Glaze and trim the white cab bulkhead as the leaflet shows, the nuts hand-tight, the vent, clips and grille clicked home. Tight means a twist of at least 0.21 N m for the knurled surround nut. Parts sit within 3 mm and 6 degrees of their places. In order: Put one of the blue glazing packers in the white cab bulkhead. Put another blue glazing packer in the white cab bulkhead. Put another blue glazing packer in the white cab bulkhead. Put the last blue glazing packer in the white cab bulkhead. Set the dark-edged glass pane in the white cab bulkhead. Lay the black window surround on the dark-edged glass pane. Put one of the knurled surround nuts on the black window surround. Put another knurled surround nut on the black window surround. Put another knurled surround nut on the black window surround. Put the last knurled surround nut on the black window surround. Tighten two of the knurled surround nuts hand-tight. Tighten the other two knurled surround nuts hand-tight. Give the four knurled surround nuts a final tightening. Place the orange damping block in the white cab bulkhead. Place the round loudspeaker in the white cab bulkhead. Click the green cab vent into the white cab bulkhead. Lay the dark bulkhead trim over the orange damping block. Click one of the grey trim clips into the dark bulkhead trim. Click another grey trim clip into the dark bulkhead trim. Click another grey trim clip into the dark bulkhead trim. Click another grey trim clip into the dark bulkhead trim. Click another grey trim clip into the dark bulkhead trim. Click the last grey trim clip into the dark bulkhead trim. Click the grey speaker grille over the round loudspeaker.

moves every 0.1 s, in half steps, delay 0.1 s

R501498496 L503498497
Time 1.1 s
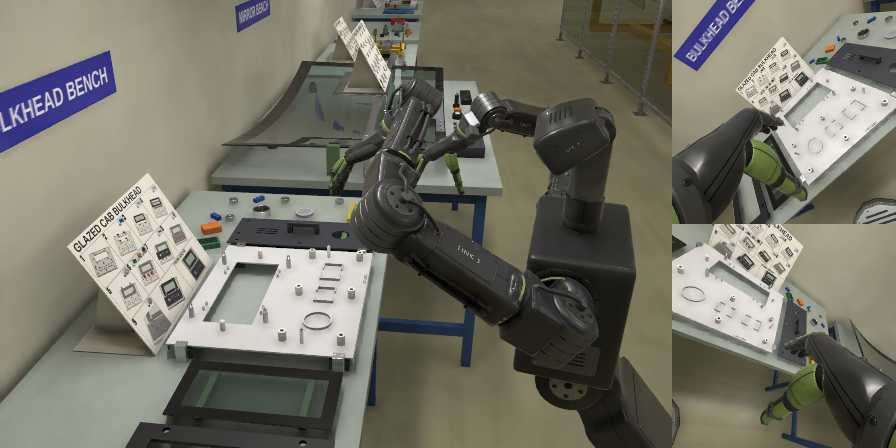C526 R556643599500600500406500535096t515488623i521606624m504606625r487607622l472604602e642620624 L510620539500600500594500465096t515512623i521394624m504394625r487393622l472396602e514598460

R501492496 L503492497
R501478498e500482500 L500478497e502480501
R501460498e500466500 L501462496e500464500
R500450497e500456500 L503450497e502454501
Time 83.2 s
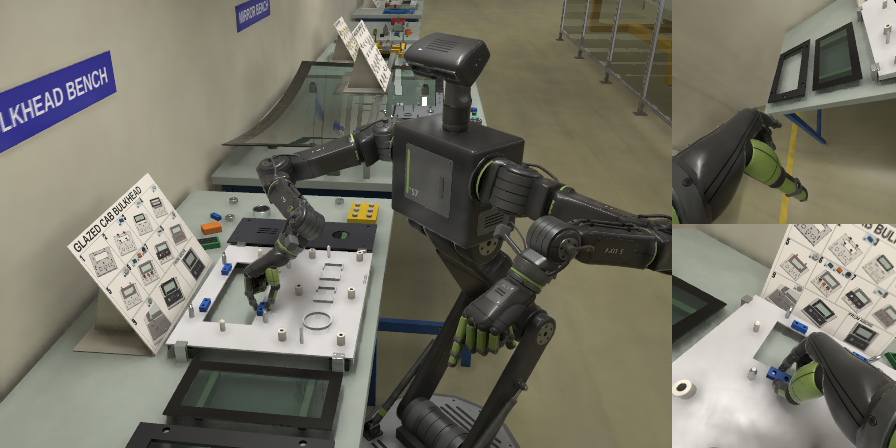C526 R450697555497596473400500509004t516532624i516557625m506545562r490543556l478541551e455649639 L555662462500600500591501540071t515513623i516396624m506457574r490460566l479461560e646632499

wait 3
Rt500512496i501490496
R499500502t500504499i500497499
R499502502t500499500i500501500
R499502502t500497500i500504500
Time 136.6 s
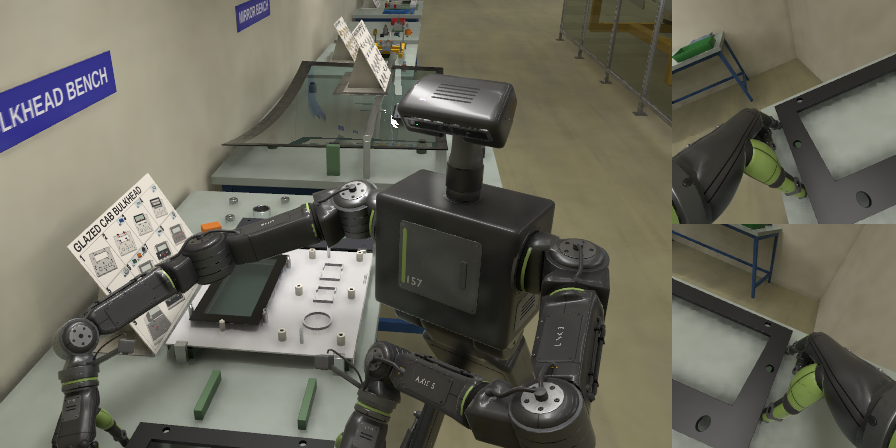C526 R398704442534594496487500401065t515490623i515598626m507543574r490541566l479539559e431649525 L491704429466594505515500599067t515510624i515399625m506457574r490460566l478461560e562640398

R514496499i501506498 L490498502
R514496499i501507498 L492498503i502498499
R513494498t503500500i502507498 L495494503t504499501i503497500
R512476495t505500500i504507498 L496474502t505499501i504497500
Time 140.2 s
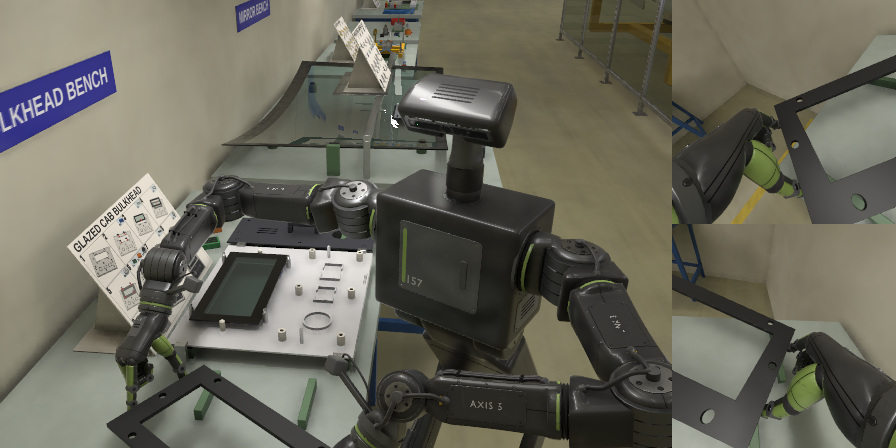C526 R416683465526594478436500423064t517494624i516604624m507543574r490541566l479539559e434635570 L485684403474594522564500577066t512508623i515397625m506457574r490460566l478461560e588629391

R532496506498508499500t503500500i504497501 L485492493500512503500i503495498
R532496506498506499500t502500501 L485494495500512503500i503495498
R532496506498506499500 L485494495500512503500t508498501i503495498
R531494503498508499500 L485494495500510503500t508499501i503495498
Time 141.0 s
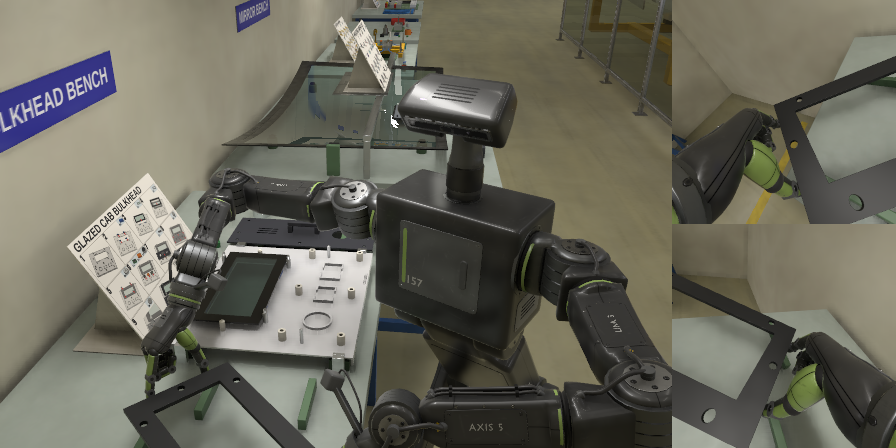C526 R424683470522594475423500436063t516495624i514604624m507543574r490541566l479539559e437634575 L481684397478594526576499565066t510506623i515395624m506457574r490460566l478461560e586628391

R533496502497506500500 L484494500500512503500t509499501
R533496502497506500500t503500501i506496502 L484494500500512503500
R533496502498506499500t503501501i506496502 L482492500502512501500
R533494502500506500500 L482492500502512501500
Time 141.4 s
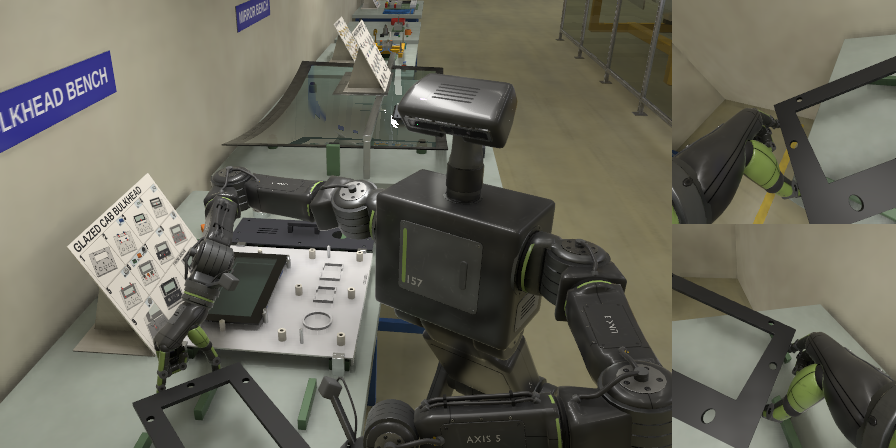C526 R428683472519594472418500443064t516494623i514603624m507543574r490541566l479539559e437633577 L478684394480594528581500558066t510507623i515395624m506457574r490460566l478461560e584629392

R534494500500506500500t503501500i507496502 L483494501500512503500t510499501
R534496500498506499500t503499500 L483496501500512503500
R533496499498504499500 L483494501502510501500
R530496499498502499500t503500500 L483494504502510501500t511499501
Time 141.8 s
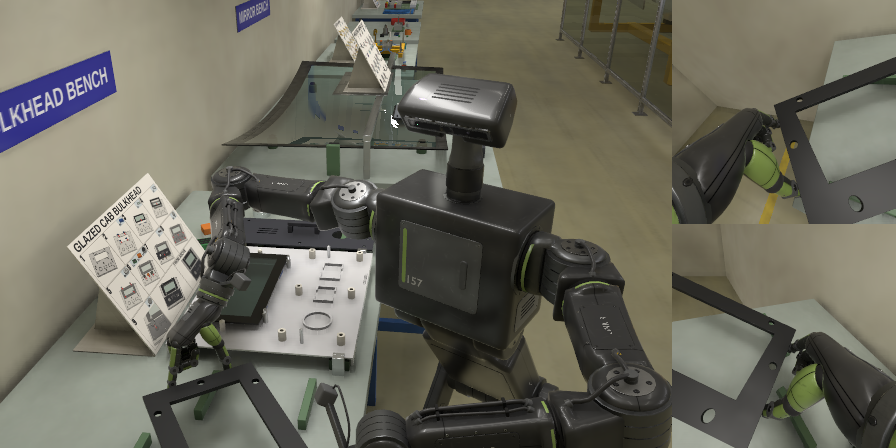C526 R433683474517594471413500450063t516495624i514603624m507543574r490541566l479539559e438633577 L475684392483594529586500551066t509507623i515395624m506457574r490460566l478461560e581630392

R527496497498502499500 L486494507500508503500
R521496494
L494494510i503494497
hold
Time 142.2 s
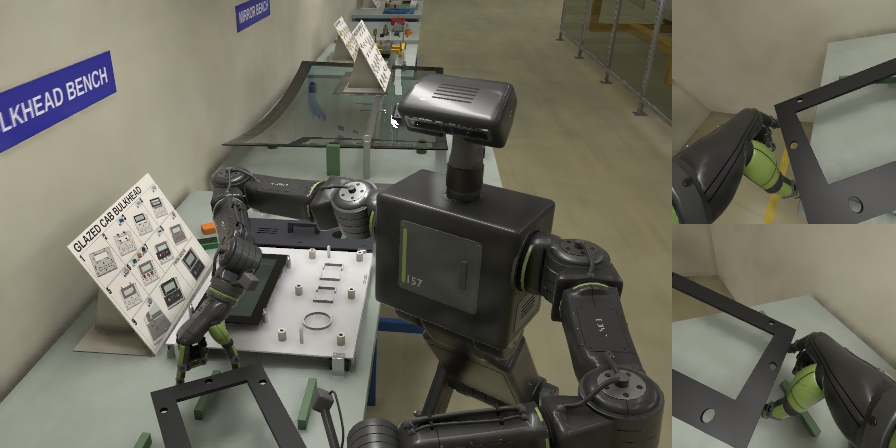C526 R436683475516594470411500455063t516494624i514603625m507543574r490541566l479539559e437634577 L474684390484594530589500546066t509507623i515395624m506457574r490460566l478461560e579631392

Ri508496502
L495496515502500501500t512499500
B498498497
Lt513499501 B493493488
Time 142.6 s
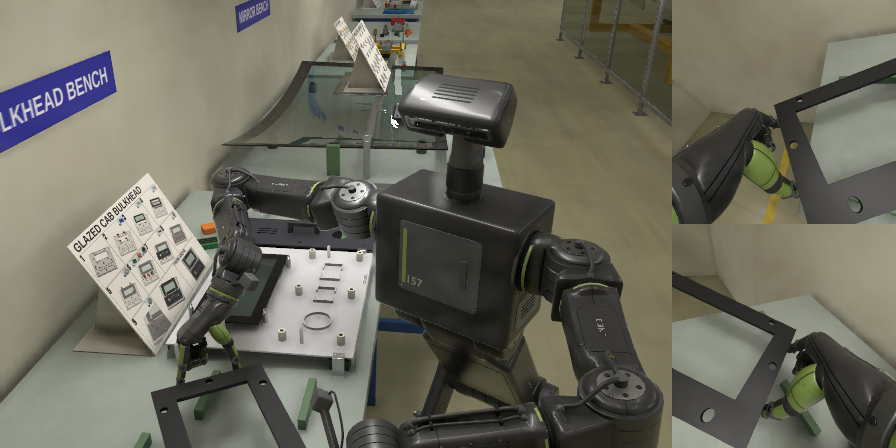C526 R436683475516594470411501455063t517494624i514603625m507543574r490541566l479539559e437634577 L473684390485594530589500546066t508507623i515395624m506457574r490460566l478461560e579631392

R512494495497494500500 Lt510499501 B486485475
R510494501 Lt510499501 B479477462
Lt512499501 B472470450
B466465440
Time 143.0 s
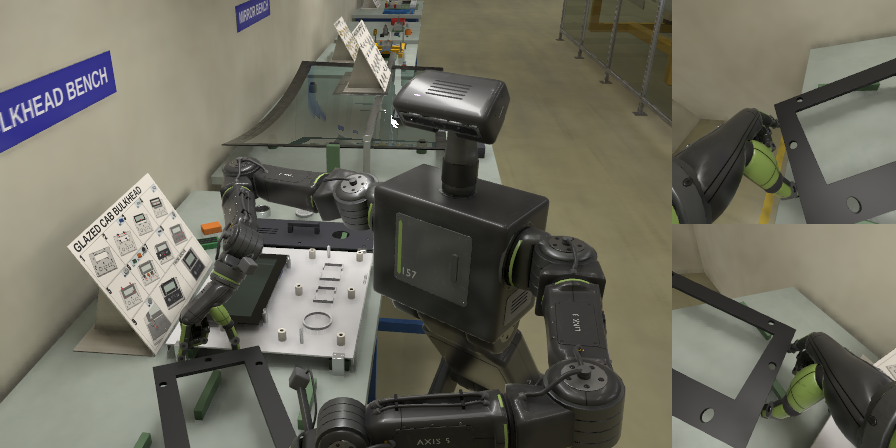C526 R432683495512594469407500463063t517494624i515603625m507543574r490541566l479539559e441633593 L462684407487594532592500538066t507506623i515394624m506457574r490460566l478461560e570631399

B461461432
Lt513500501 B458458428
Ri508497502 B457457425
L501494514i503495498 B458458427
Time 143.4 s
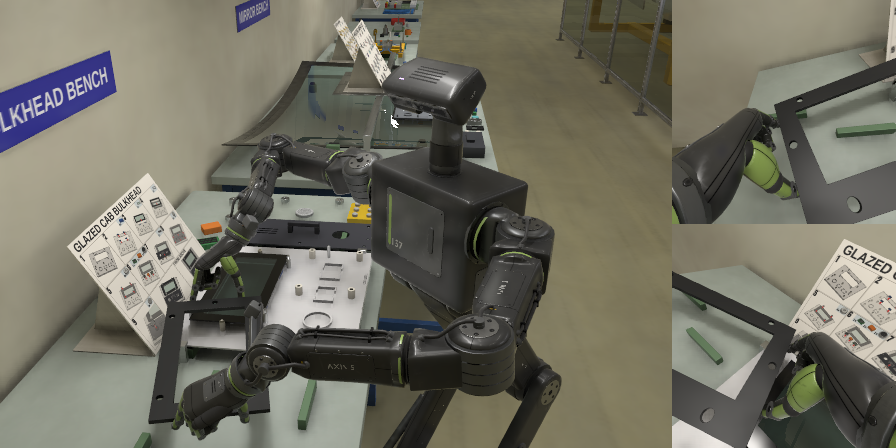C526 R429683547506594467401500483063t517494624i515603625m507543574r490541566l479539559e458633638 L440684455494594534598500518066t508506623i515394624m506457574r490460566l478461560e545631422

B459459429
Lt513499501 B461461433
B466466441
Lt514499501 B471471450
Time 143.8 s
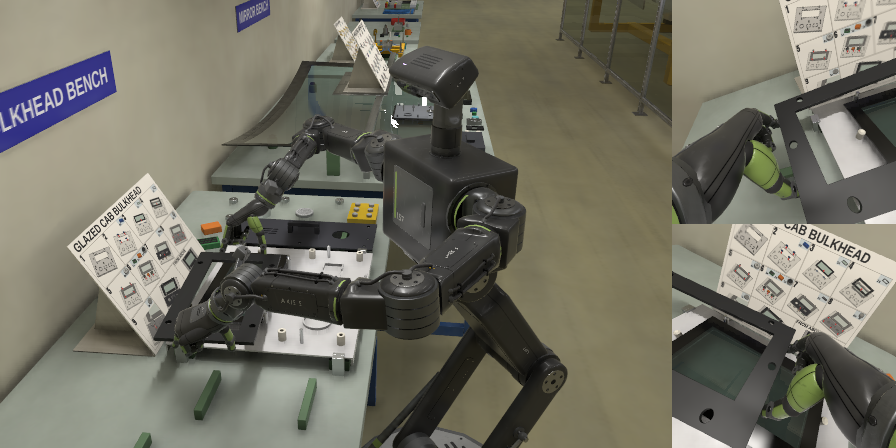C526 R437683598499594466400500504063t517494624i515602625m507543574r490541566l479539559e484634681 L428684506501594534600500497066t508506623i515395624m506457574r490460566l478461560e524631452

Ri508498501 B478477461
Li504495498 B486485473
Ri508499501 B494493487
hold
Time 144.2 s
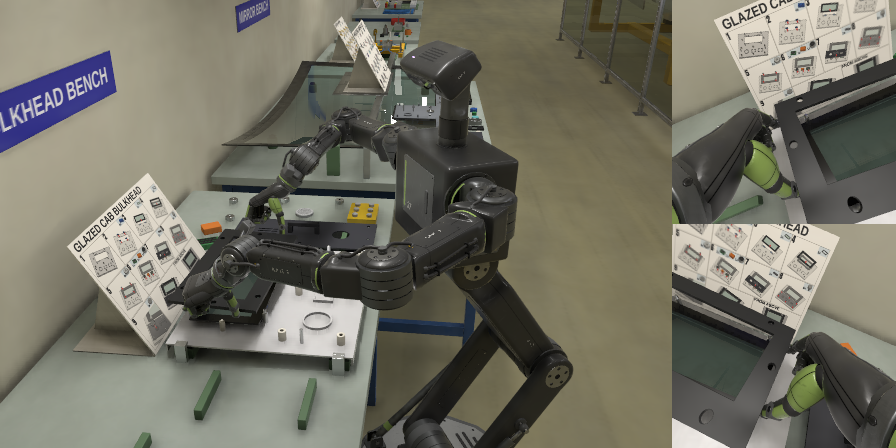C526 R446683622495594466401500515063t517494624i515601625m507543574r490541566l479539559e504634703 L427683531505594533599500486066t508506623i515395624m506457574r490460566l478461560e515632471

Li503496498
Ri508499501 Lt514500501i503496498
hold
hold
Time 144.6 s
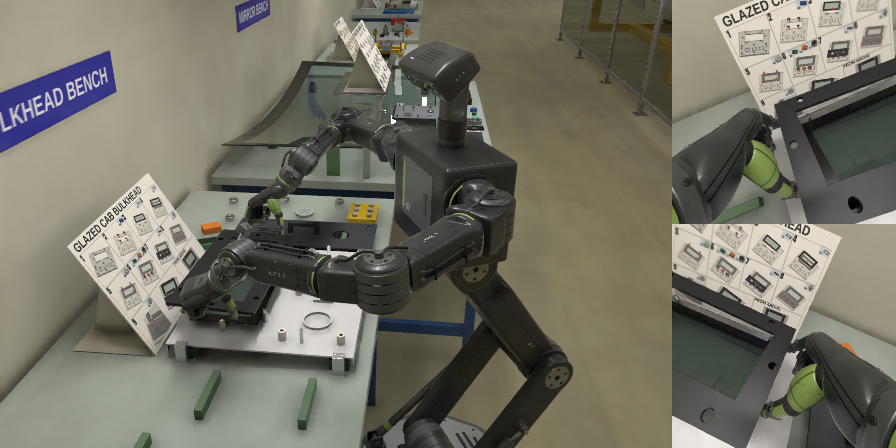C526 R445683621496594467401501515063t517495624i515603625m507543574r490541566l479539559e505634703 L426684530505594534599500486066t509507623i516395624m506457574r490460566l478461560e514632471

Lt514498501
Lt514498501i502495498
Lt514499501
hold
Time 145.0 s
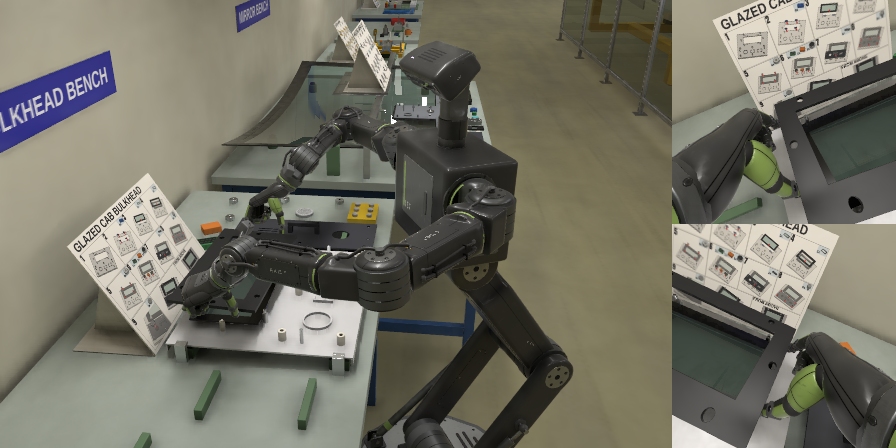C526 R445683622496594467401501515063t517495624i515604624m507543574r490541566l479539559e505634704 L427684531505594534599500486066t509507623i515395624m506457574r490460566l478461560e514631471

hold
R505496488
R503502490499492502500i508497502 L508502515
R501510490499490502500 L513510516501496498500
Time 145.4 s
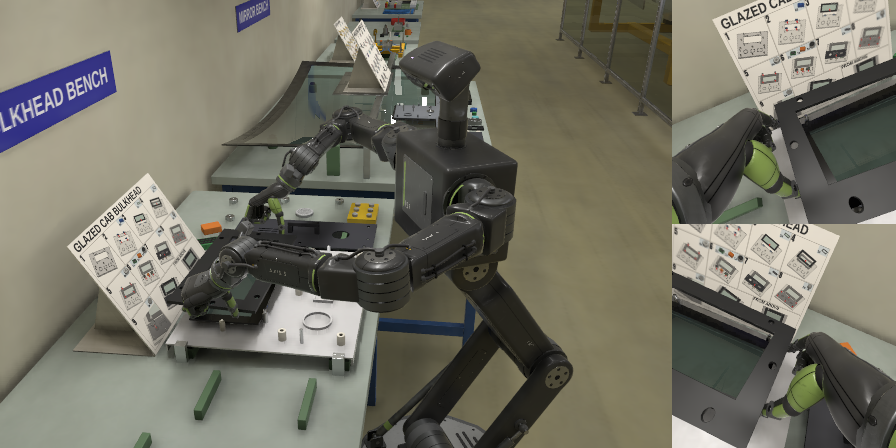C526 R445683622496594467401501515063t517495624i515604624m507543574r490541566l479539559e505634704 L427684531505594534599500486067t509508623i515395624m506457574r490460566l478461560e514631471

R497518492499488502500 L515518516501494498500
R495522493499488502500 L517522517503492500500i502494498
R498518493499488502500 L517518517i502494497
R499512492 L513512516502496501500
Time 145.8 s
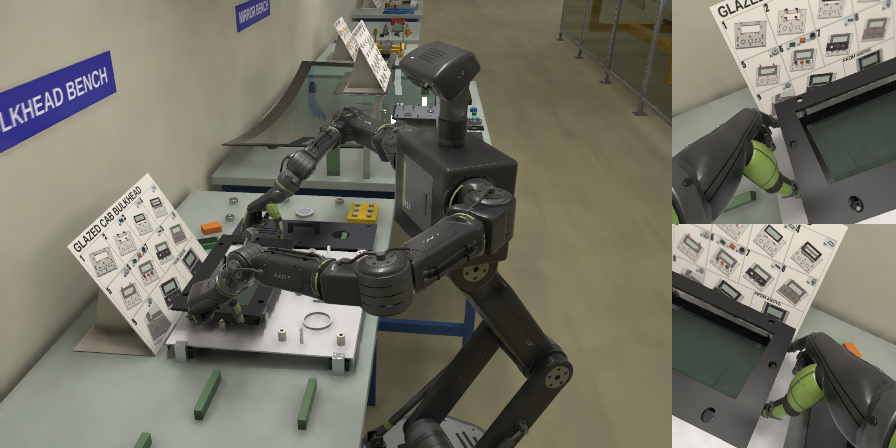C526 R444688623497594467401501511063t517495624i515604624m507543574r490541566l479539559e506634704 L429689531504594534599500490067t510507623i515393623m506457574r490460566l478461560e515633470

R502504489499492502500 L508504515i502497498
R503498487499492502500 Li502497498
R505496485i507496502 L505494512503498500500
Li503497498
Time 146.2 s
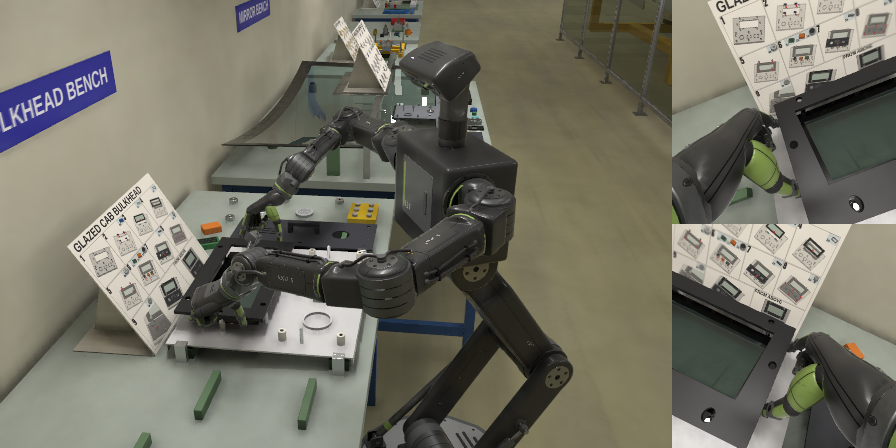C526 R443690624498594467400501509063t517495624i516604624m507543574r490541566l479539559e506634704 L430691532503594534600500491067t510507623i515394623m506457574r490460566l478461560e516634470

L502494513
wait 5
Lt513499501
Li503497499
hold
Ri506496502
hold
Li502496498
